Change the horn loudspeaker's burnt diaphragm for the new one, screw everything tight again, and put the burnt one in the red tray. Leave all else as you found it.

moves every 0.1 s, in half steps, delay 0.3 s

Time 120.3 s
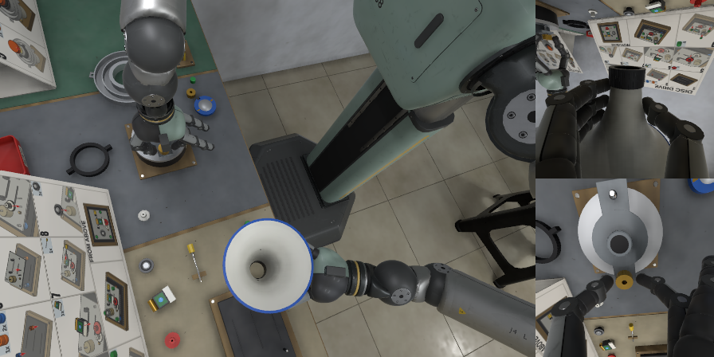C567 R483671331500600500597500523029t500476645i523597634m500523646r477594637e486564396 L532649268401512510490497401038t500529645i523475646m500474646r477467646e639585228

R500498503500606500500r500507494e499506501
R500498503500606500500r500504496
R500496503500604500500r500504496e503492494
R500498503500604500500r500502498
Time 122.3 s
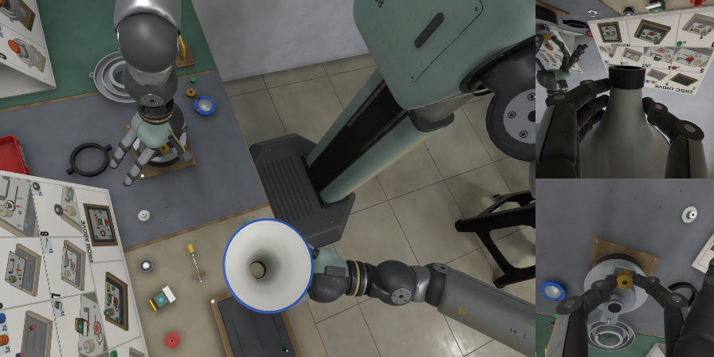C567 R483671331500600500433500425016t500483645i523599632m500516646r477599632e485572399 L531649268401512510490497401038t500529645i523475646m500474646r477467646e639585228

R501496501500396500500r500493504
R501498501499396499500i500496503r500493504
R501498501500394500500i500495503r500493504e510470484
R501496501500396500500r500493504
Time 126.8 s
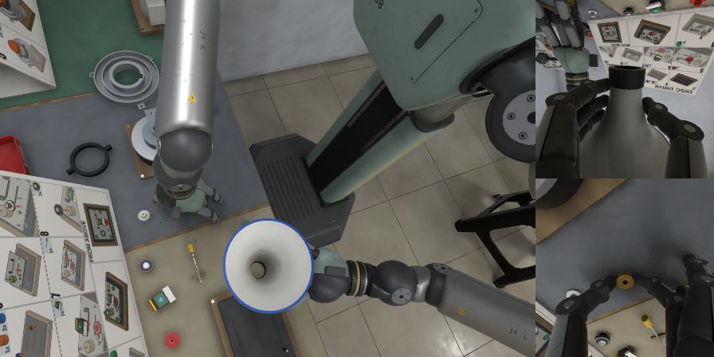C567 R494688304500600500600500493020t500481645i523579645m500519646r477577645e498582370 L532649268401512510490497401038t500529645i523475646m500474646r477467646e639585228

R501494501t500499500i500511492m500501500r500510492
R501474501t500496500i500507495m500505500r500505496
R500450503t500494500i500504497m500506500
R500418503
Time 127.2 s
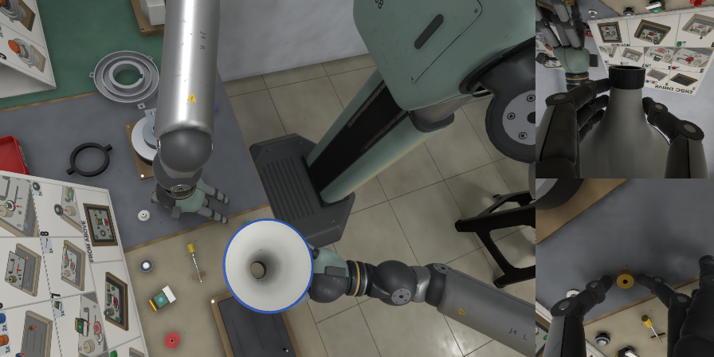C567 R494688304500600500600500493030t500475645i523595635m500523647r477596635e498582370 L532649268401512510490497401038t500529645i523475646m500474646r477467646e639585228

R500398511r500504496
R490408537501490499500
R475436570501478499500
R463466594499468499500e464458581
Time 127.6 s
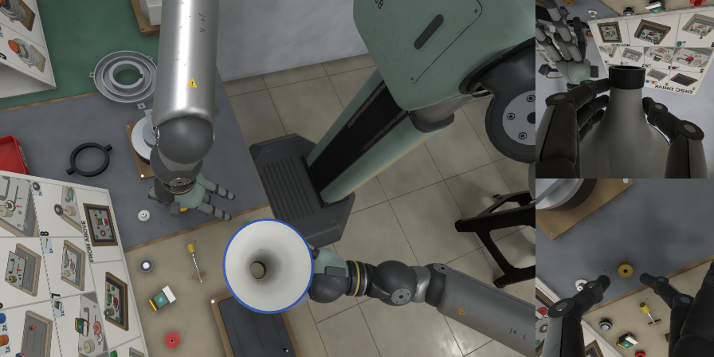C567 R494678304500600500600500493039t500471645i523602630m500528647r477600632e497575372 L531649268401512510490497401038t500529645i523475646m500474646r477467646e639585228

R456486607499464499500r500502498
R456496610501464499500
R460498603501466499500
R469496584500472500500
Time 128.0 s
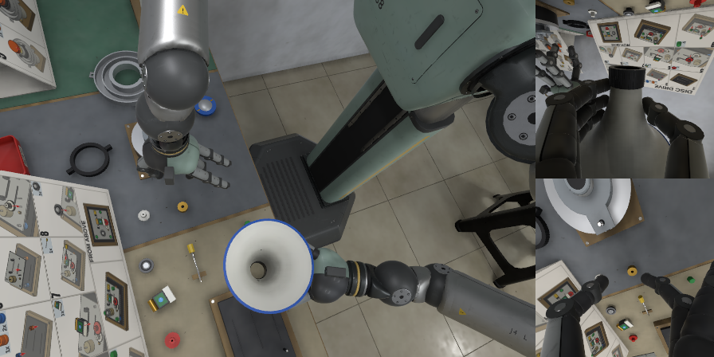C567 R489664317500600500600500508041t500470645i523602630m500529647r477599632e490564385 L532649268401512510490497401038t500529645i523475646m500474646r477467646e639585228

R480496561500480500500r500503498
R491496533
R497498511r500504496
Rr500503497
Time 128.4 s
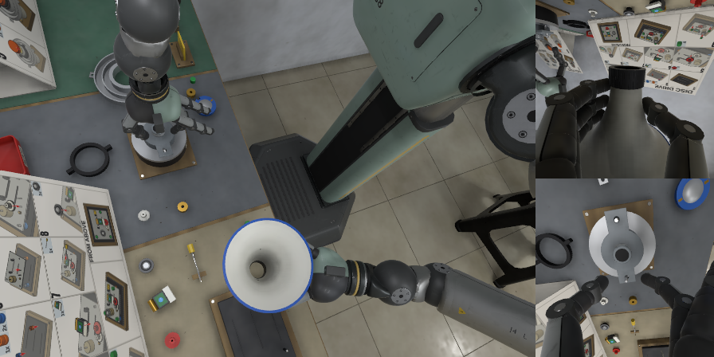C567 R480663338500600500595500532042t500469645i523602630m500529647r477598633e485560405 L531649268401512510490497401038t500529645i523475646m500474646r477467646e639585228

hold
R500500503
R500512503
R501524501
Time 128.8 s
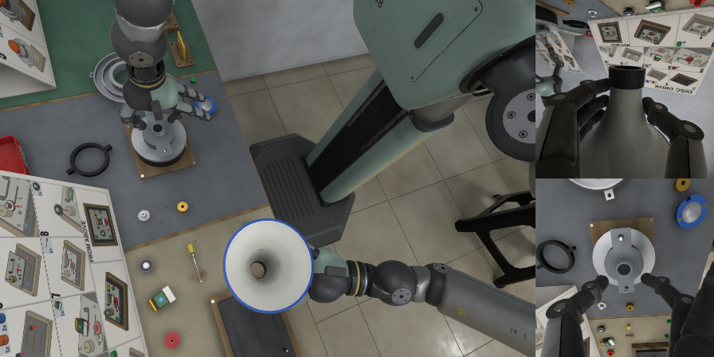C567 R479663341500600500593500536042t500469645i523602630m500529647r477601630e484559408 L532649268401512510490497401038t500529645i523475646m500474646r477467646e639585228

R501526501
R500522503
R502520504
R502516504
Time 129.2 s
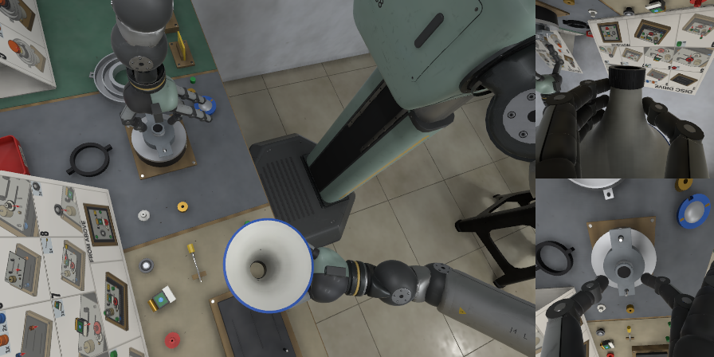C567 R479666341501600500593499536042t500469645i523602630m500529647r477602629e484561408 L532649268401512510490497401038t500529645i523475646m500474646r477467646e639585228

R503508503
R503502503
hold
Rt500503500m500498500
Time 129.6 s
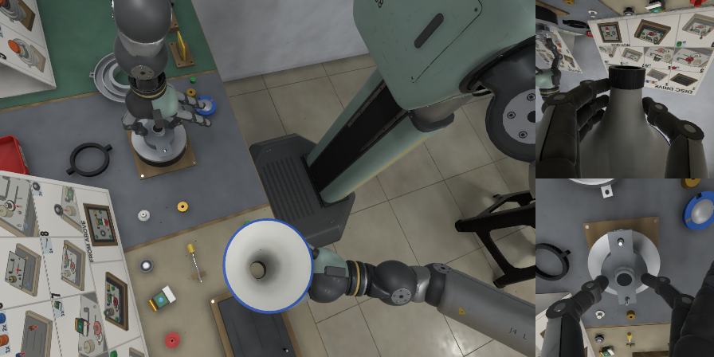C567 R479670342500600500593499536042t500469645i523602630m500529647r477602629e484564407 L531649268401512510490497401038t500529645i523475646m500474646r477467646e639585228

Rt500506500m500495500
hold
Rt500506500m500495500
Rt500506500m500495500
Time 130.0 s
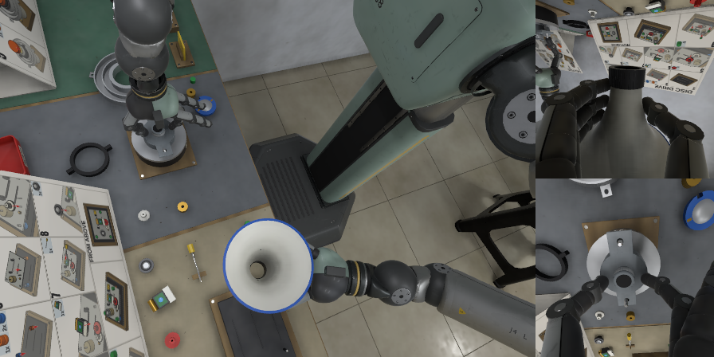C567 R479671342500600500593500536040t500470645i523602630m500528647r477602629e484564407 L532649268401512510490497401038t500529645i523475646m500474646r477467646e639585228

Rt500506500m500495500
Rt500501500m500495500
Rm500495500
Rt500507497i500499500m500492497r500499501
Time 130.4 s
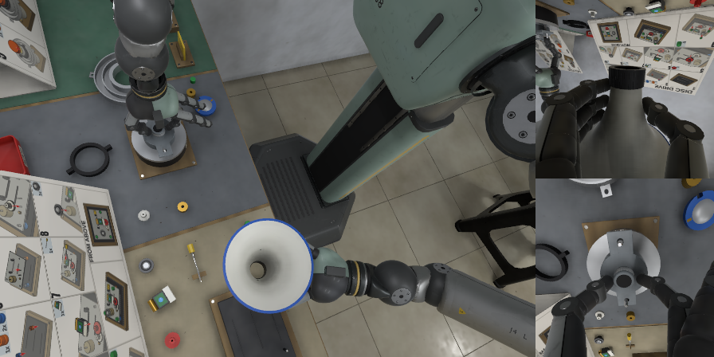C567 R479671342500600500593500536027t500477645i523602630m500522647r477602629e484564407 L532649268401512510490497401038t500529645i523475646m500474646r477467646e639585228

Rt500514495i500496503m500484493r500495504
Rt500519493i500494505m500477490r500494505
Ri500494505r500494505
Ri500494505r500494505
Ri500494505m500477490r500493505
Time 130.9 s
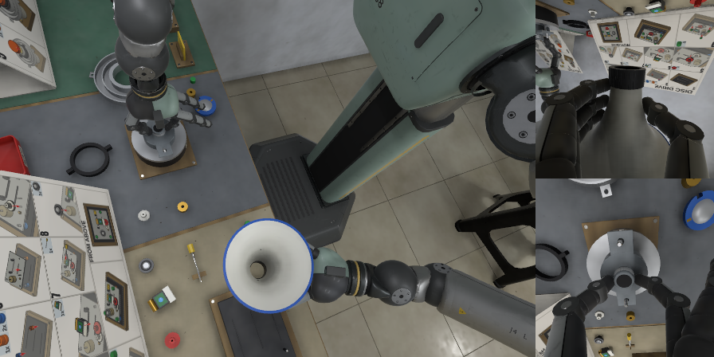C567 R479671342500600500593500536023t500478645i523600631m500519646r477601630e484564407 L532649268401512510490497401038t500529645i523475646m500474646r477467646e639585228

Ri500493505r500493505
R502496504i500493504r500493504
R503486503i500496502r500493504
R501474501i500496502r500493504e504480496
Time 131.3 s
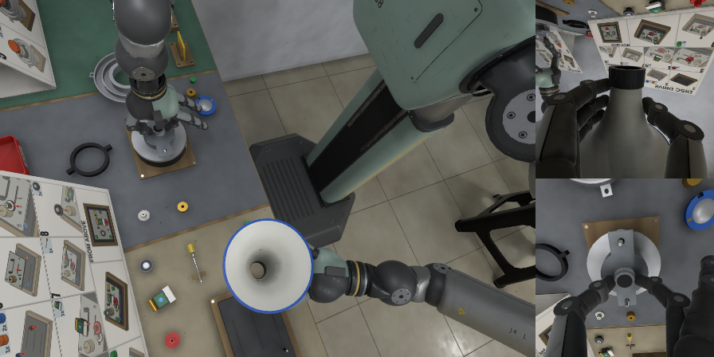C567 R479671341500600500593500536022t500480645i523594636m500519646r477593637e484564407 L531649268401512510490497401038t500529645i523475646m500474646r477467646e639585228

R500468503i500494503r500493504
R500466503t500514495i500493504m500481492r500494503
R507458501t500509497i500494503m500488496r500495502
R521450501t500508497i500495502m500489496
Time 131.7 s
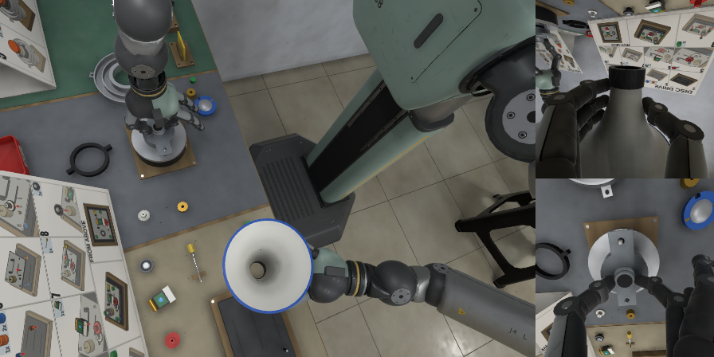C567 R479669341500600500593499536021t500480645i523587641m500519646r477585642e484562407 L531649268401512510490497401038t500529645i523475646m500474646r477467646e639585228

R555464500t500510497i500497501m500486495r500498501
R589484499t500511496m500483493
R608498500t500513495m500480492
R609504499t500515495m500478491e504502473
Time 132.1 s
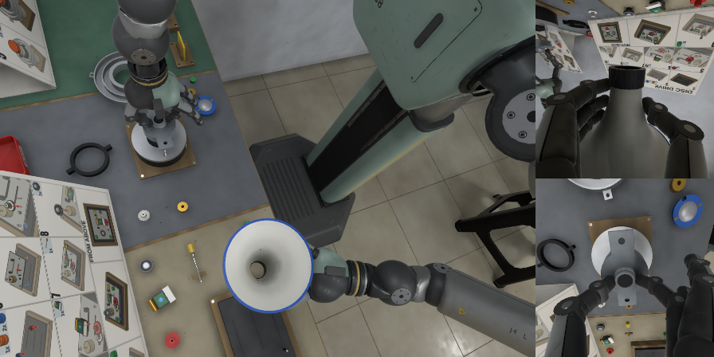C567 R481660341500600500593500536022t500480645i523579645m500520646r477578645e485557409 L531649268401512510490497401038t500529645i523475646m500474646r477467646e639585228

R595522499t500516494m500476490e505510463
R578546500
R545574502
R514588502
